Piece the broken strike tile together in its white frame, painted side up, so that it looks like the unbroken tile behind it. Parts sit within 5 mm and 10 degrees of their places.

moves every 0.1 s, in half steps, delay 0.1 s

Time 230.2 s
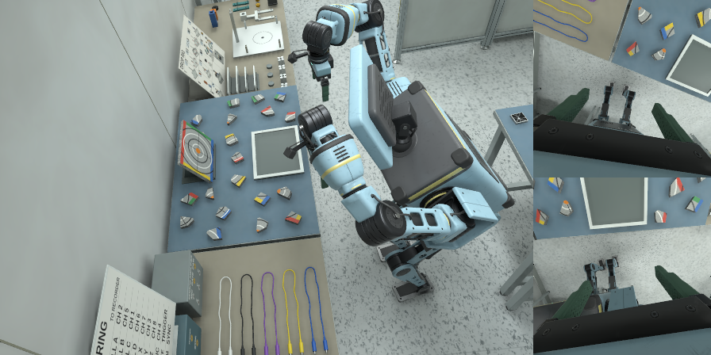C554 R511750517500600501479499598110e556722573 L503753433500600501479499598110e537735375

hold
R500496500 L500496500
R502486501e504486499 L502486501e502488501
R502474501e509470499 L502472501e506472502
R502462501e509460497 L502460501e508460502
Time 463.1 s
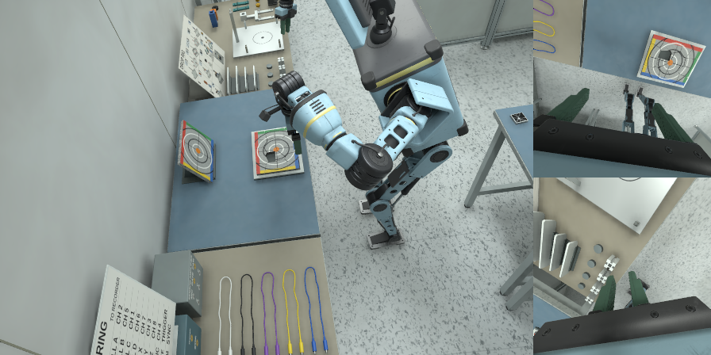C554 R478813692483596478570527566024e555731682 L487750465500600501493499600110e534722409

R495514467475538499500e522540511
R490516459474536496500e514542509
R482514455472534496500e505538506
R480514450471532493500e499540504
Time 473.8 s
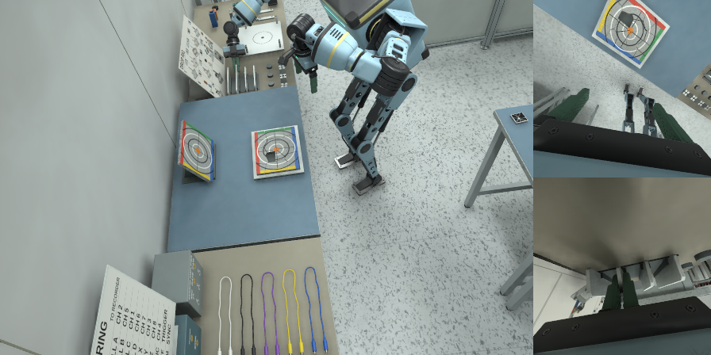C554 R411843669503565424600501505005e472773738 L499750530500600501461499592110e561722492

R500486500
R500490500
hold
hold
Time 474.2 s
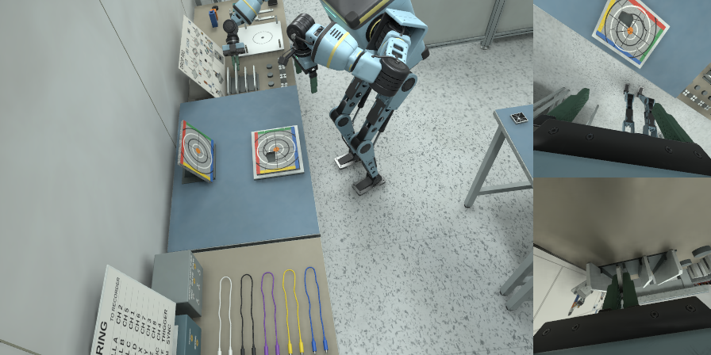C554 R411841669503565424600501505005e472772739 L499750530500600501461499592110e561722492

R500484500
R500464500
R500444500
R500432500
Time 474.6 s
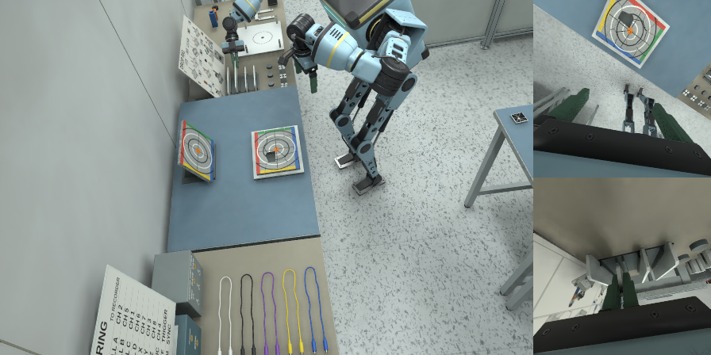C554 R411834669503565424600501505005e473769741 L499750530500600501461499592110e561722492

R498438499
R500458500
R500480500
hold
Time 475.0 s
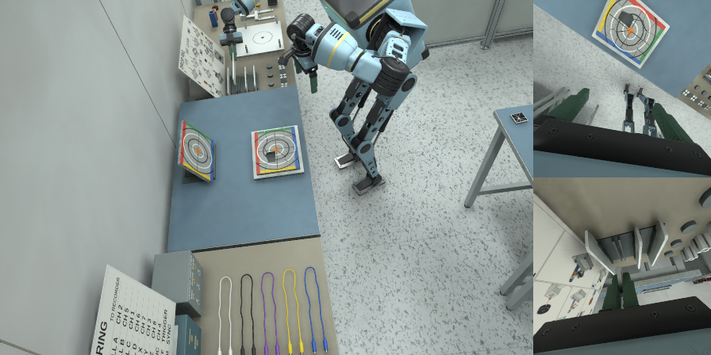C554 R411824669503565424600501505005e474765743 L499750530500600501461499592110e561722492

hold
hold
R504486499
R508470500
R514450502
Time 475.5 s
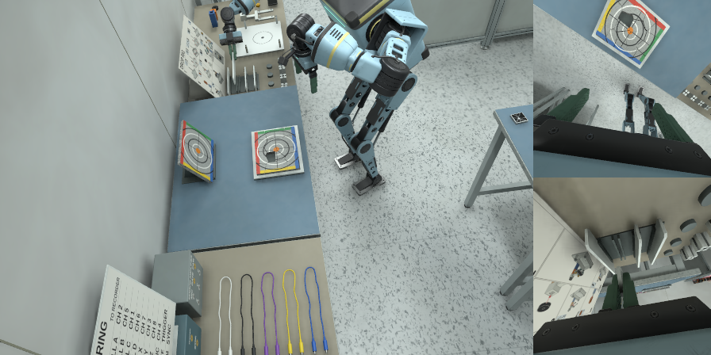C554 R411822669503565424600501505005e475763745 L499750530500600501461499592110e561722492

R522436503
R533420502
R541410502
R543418503
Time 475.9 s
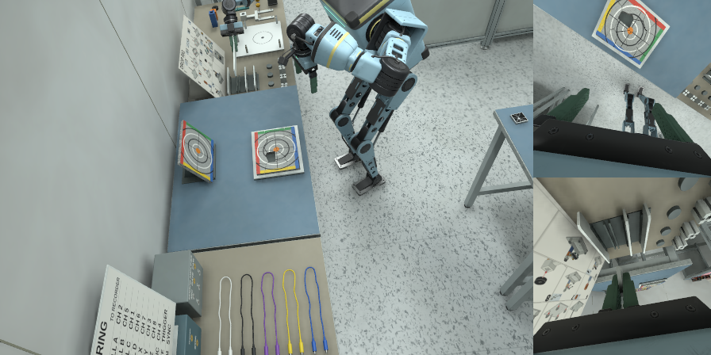C554 R417807669503565424600501505005e481756751 L499750530500600501461499592110e561722492

R539436502
R529454501
R520470502
R510484501
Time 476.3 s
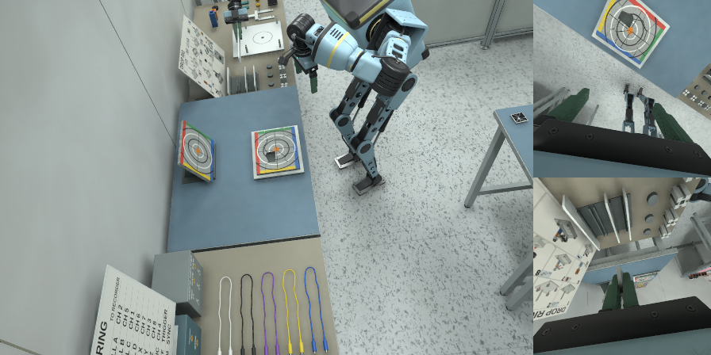C554 R425794670503565424600501505005e486752755 L499750530500600501461499592110e561722492

hold
hold
hold
hold
L494504498499500502500
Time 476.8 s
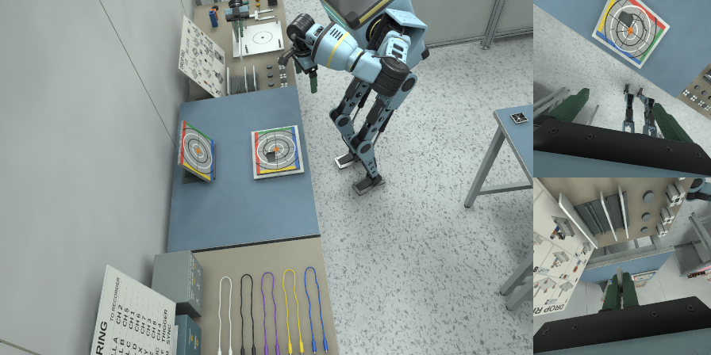C554 R426793670503565424600501505005e486752756 L499750530500600501461499592110e561722492

L484508497498498506500
L473514494498496508500
L463520491496496511500
L453526490495494515500e484518499
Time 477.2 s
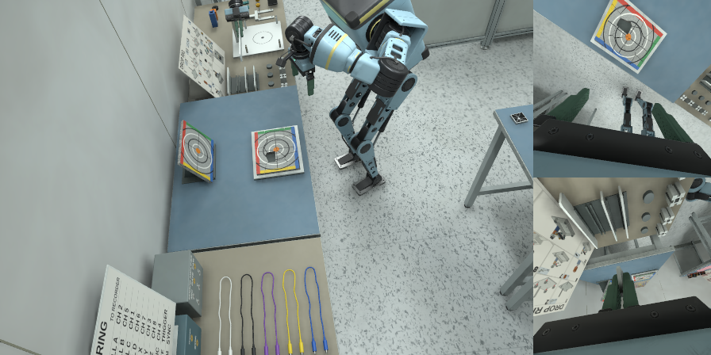C554 R426793670503565424600501505005e486752755 L494752529495600499459499591110e560722492

L443528487494494519500e482522499
R500498500 L434532484491494522500e482528497
L428534482490494526500e480530498
L422536480491496531500e480532498
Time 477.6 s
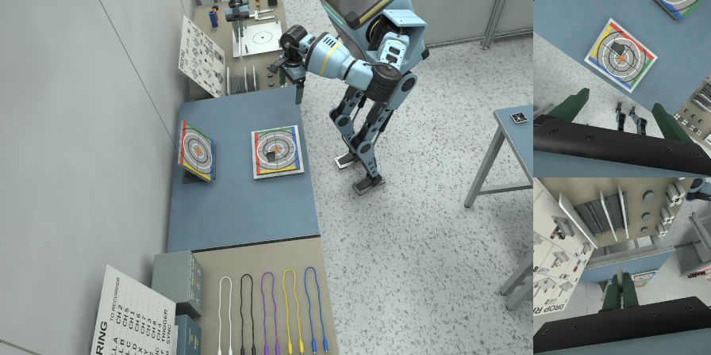C554 R426793670503565424600501505005e486752755 L479760525478597492455497589110e555729492

Re500500500 L416534481490498533500e479534500
L414536480488498534500e479540500
L412536481487500536500e477546501
L412532486486502538500e479548502
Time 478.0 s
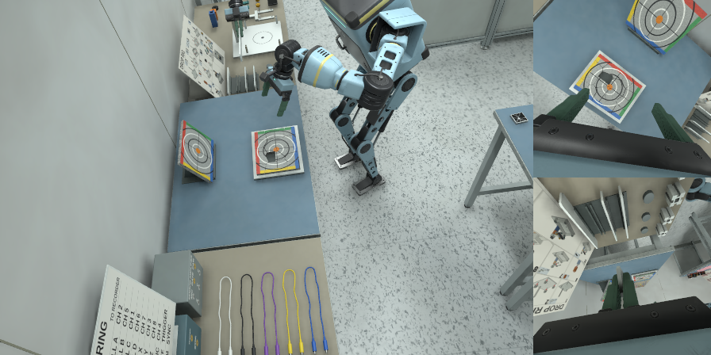C554 R426793670503565424600501505005e486752756 L460767521455588484455493589110e550737492

L416530489486504538500e482544503
L420526494486506538500e484548504
L425524500486510538500e486554504
L432526504484512537500e488558505
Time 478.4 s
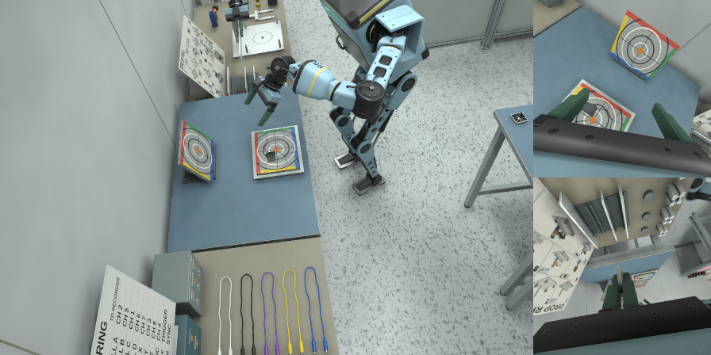C554 R426793670503565424600501505005e486752756 L444773519435573479460491591110e547745493

L439520508484512537500e492554506
L447520515486514533500e493554508
L454518521486516531500e495552509
L463518526487518529500e500552508
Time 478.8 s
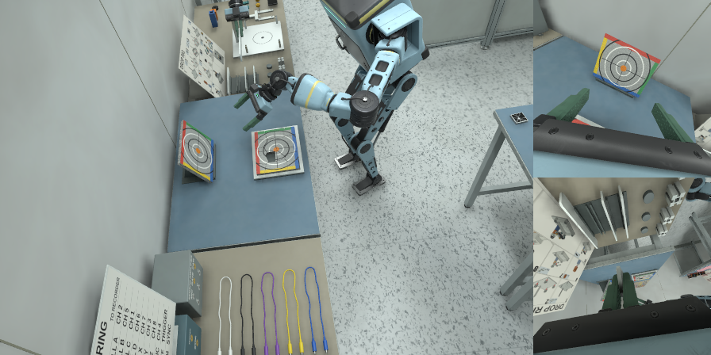C554 R426793670503565424600501505005e486752756 L431778521417552479471493596110e544757495

L472518529485518527500e501550509
L479516529486516525500e501544509
L484518531489516522500e501540509
L489518530490514518500e503538509
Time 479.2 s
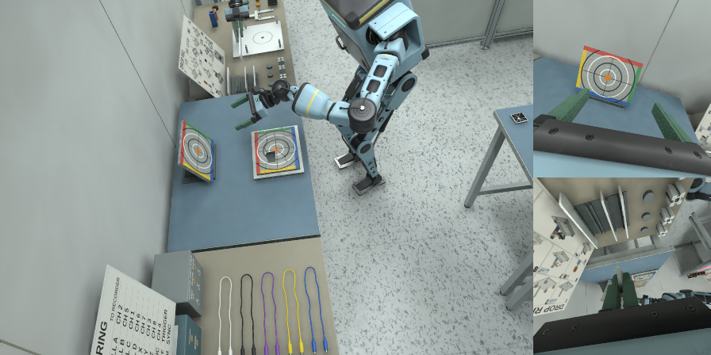C554 R426793670503565424600501505005e486752756 L425782529406531487486499599110e544769497

L492514527490512514500e503532509
L495512524493512510500
L498512520493510508500
L499508516496506507500
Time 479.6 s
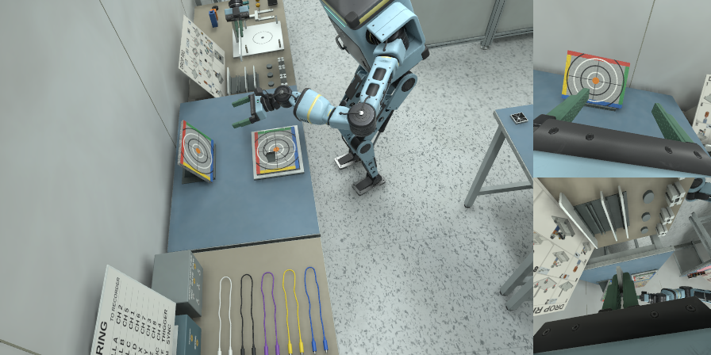C554 R426793670503565424600501505005e486752756 L424785534403522494495505600110e544775499

L501506511496504505500
L500502506
L499502502
hold
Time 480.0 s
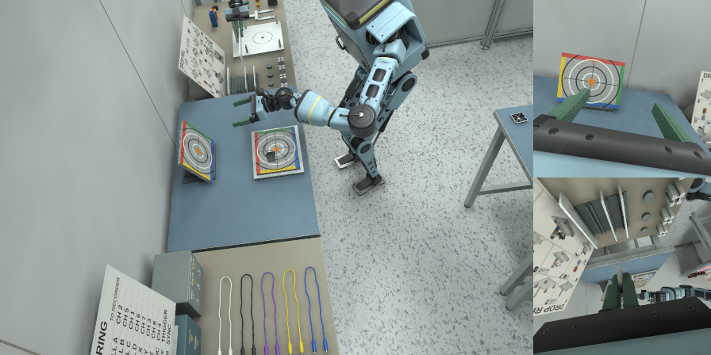C554 R426793670503565424600501505005e486752756 L423786536402520495497506600110e545777500

hold
hold
Le503510503
Le505530510
Le507544517
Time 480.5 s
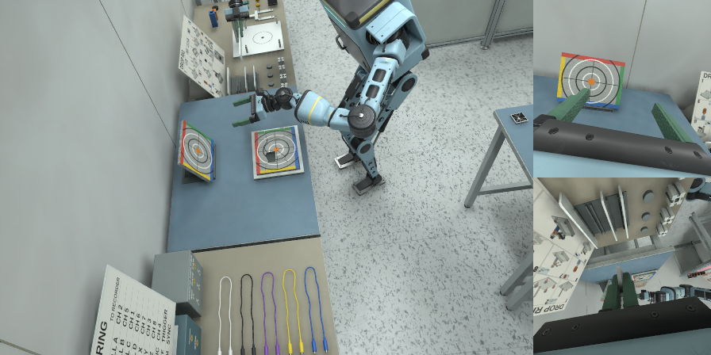C554 R426793670503565424600501505005e486752756 L423786536402520495497506600110e545780501

Le508550521
L500498500e507550525
Le506550529
Le505550531
